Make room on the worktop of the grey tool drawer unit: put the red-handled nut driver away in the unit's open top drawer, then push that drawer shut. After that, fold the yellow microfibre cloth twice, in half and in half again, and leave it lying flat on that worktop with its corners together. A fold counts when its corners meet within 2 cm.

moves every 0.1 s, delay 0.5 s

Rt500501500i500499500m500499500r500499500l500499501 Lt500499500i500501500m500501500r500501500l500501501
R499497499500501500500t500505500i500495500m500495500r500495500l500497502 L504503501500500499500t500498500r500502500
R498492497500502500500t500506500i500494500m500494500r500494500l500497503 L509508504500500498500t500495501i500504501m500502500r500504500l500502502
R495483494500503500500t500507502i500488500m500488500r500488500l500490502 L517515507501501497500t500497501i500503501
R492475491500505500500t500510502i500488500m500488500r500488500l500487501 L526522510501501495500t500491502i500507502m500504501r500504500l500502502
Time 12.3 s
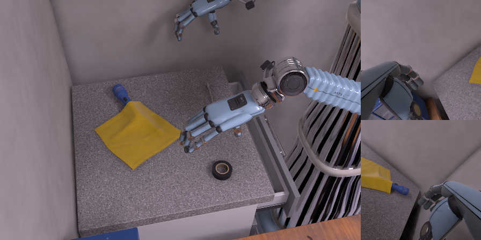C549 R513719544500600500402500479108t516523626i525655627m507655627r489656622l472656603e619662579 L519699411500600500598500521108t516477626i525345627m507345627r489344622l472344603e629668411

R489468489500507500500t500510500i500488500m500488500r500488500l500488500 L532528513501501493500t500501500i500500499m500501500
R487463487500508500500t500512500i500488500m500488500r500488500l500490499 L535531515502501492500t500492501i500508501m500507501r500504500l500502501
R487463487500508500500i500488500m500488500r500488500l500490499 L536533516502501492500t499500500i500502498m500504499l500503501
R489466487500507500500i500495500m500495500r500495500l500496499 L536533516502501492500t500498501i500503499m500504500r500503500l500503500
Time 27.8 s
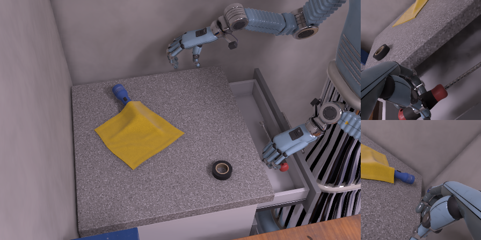C549 R504745534500600500400500499060t516551628i525627627m506627627r489628622l472631606e608722563 L582784457518598504596482521026t516431627i525389628m506388627r488387622l472392606e665723410

L499504500t500494499i499504499m500503500r500501500e498500501
L500501499t500501499i500499500m500499500r500499500l500499500
Lt500503500i501497500m500497500r500497500l500496500
Lt500504500i500495500m500495500r500495500l500494500
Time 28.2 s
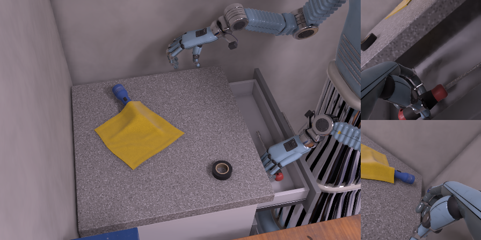C549 R504745534500600500400500499060t516551628i525627627m506627627r489628622l472631606e608722563 L580796456517598504596482521026t516431627i525389628m506388627r488387622l472392606e663725412

Lt500510501i500491500m500490500r500491500l500485500
Lt500510501m500493500r500494500l500488500
Lt500506501i500496500m500497500r500497500
Lt500501500
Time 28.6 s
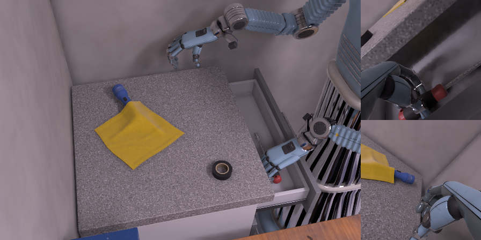C549 R504745534500600500400500499060t516551628i525627627m506627627r489628622l472631606e608722563 L579799456517598504596482521029t516433627i525388628m506387628r488387623l472392606e662725413

hold
Li500501500
hold
hold
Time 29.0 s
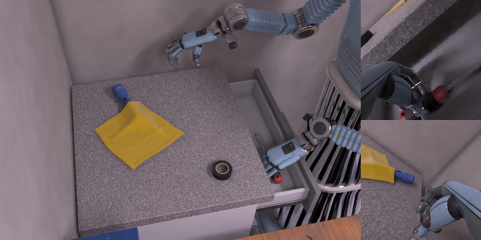C549 R504745534500600500400500499060t516551628i525627627m506627627r489628622l472631606e608722563 L579798456517598504596482521046t516441627i525380628m506378628r488379623l472378606e662725412

L501495500
L503488501t500495500i500505500m501505500r500505500l500505500
L504478501
L504468501t500490500i500510500m500510500r500510500l500510500
L505460501t500490501i500512500m500512500r500512500l500512500
L505457501t500490499i500512500m500512500r500512500l500511500e502496492
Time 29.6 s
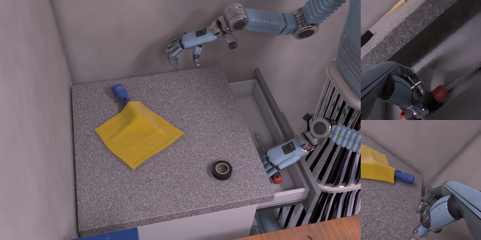C549 R504745534500600500400500499060t516551628i525627627m506627627r489628622l472631606e608722563 L579798456517598504596482521046t516442627i525380628m506379628r488378623l472377606e662725412

L506460498500503499500t500494499i500505500m500505500r500505500l500505500e500495487
L507467494500506499500t500495498i500503499m500504499r500504500l500503500e500492481
L509478489500511499500t500492497i499498499m500496499r500501500l501500500
L510489485500515499500t500500499i500502500m500503500r500502500l500502500
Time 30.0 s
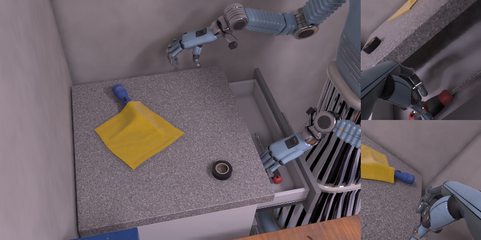C549 R504745534500600500400500499060t516551628i525627627m506627627r489628622l472631606e608722563 L580789456517598504596483521035t516437628i525385628m507385628r488384623l472383606e664724411

L511496483500517499500t500502499l500501500
L512499482500517499500t500501500i500501500m500501500
L517500483500517499500t500494499i499502499m500500499
L524500485500516499500t500500501i500501500m500501500
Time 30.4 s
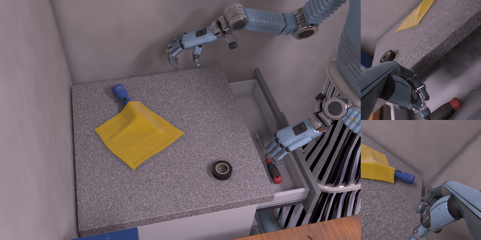C549 R504745534500600500400500499060t516551628i525627627m506627627r489628622l472631606e608722563 L583772455517598503597482517015t516426627i525396628m507395628r488395623l472393606e665721405

L534501488500514499500
L543503491500513499500
L548504493500512499500
L550504494500512499500e523463488
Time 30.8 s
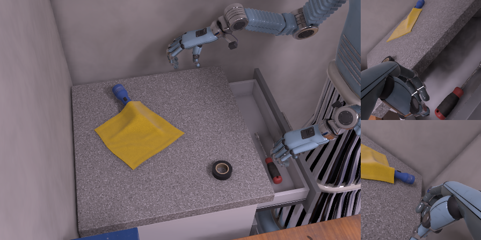C549 R504745534500600500400500499060t516551628i525627627m506627627r489628622l472631606e608722563 L588769448519598498598481493011t516424626i525397627m507397627r488396623l472394606e667710389

L545509495500510499500e519471493
L536517496500508499500
L522528497500505499500
L509536497500503499500
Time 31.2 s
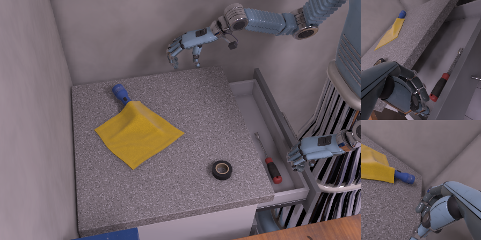C549 R504745534500600500400500499060t516551628i525627627m506627627r489628622l472631606e608722563 L602770442519598494594480471009t516424626i525398627m507398627r488396623l472394606e674694377

L497538497
L487536496
L476531494
L467527492500499499500
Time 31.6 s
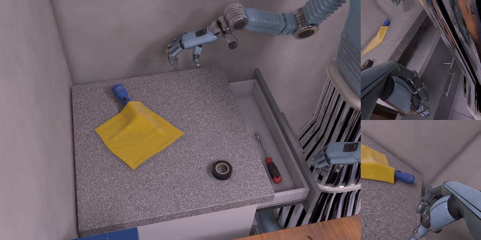C549 R504745534500600500400500499060t516551628i525627627m506627627r489628622l472631606e608722563 L621774440518598491588479457010t516424626i525398627m507398627r488396623l472394606e683682375

L462521491501498500500
L460516491501496501500
L458511490501493502500l499499500
L457507489502490503500
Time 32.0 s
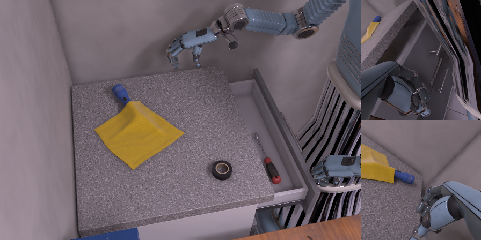C549 R504745534500600500400500499060t516551628i525627627m506627627r489628622l472631606e608722563 L622790439518598490587480454010t516424627i525398627m507398627r488397623l473395606e683691379

L457504489502488504500e486516509
L458503489502488505500l498499500
L461502490501490504500
L467501491501493503500l498498500
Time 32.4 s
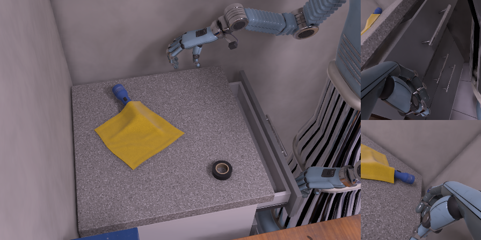C549 R504745534500600500400500500060t516551628i525627627m506627627r489628622l472631606e608722563 L607800436517598491588481457010t516424627i525398627m507398627r488397623l473395606e673700382

L475501493501495502500
L482501495r500500499
L488500498l501501500
L493500498
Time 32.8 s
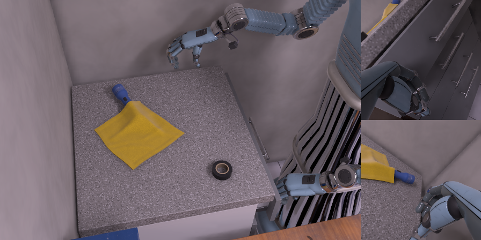C549 R504745534500600500400500499060t516551628i525627627m506627627r489628622l472631606e608722563 L589803432512599497595488471010t516424627i525398627m507398627r488397623l473395606e667707386

L496499499r500499500
hold
hold
L503496500r500497501
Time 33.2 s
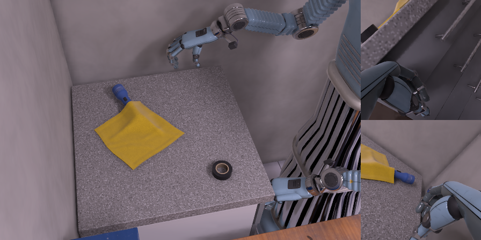C549 R504745534500600500400500499060t516551628i525627627m506627627r489628622l472631606e608722563 L577803429509600499597491478010t516424627i525398627m507398627r488397623l471393606e662711388

L509492502
R500500500 L518486504
L524480506
L522470505r500501499
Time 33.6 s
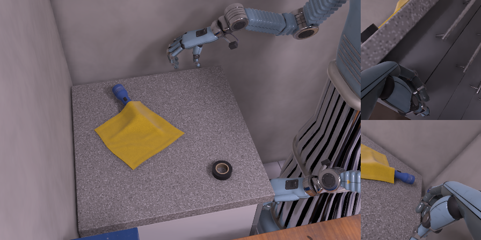C549 R504745534500600500400500499060t516551628i525627627m506627627r489628622l472631606e608722563 L576804429508600498597491478010t516424627i525398627m507398627r489399622l472394606e661711389

L516461503
L508454501e505472478
L502450501t500503500i500496500m500496500r500496500l500497500e497471477
L497450502e493473479
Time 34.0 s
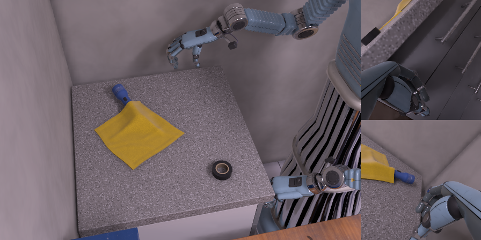C549 R504745534500600500400500500060t516551628i525627627m506627627r489628622l472631606e608722563 L580800429509600498597491478010t516424627i525398627m507398627r489396623l472394606e664709387

L492452504t500504500i500494500m500494500r500495500l500495500e488477482
L483457507t500505502i500494500m500494500r500494500l500494500
L474462511t500504501i500496500m500496500r500496500l500496500
L467467514t499511501i500494500m500494500r500493500l500493500
